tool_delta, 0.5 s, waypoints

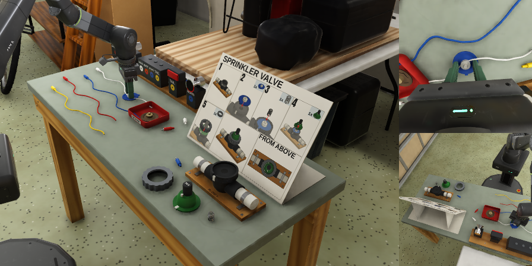R -271 751 1433, 0 100 0, -37 0 93, 34. Camera 770, 0 55 84, 100 0 0

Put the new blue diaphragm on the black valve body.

R501500502500500501494
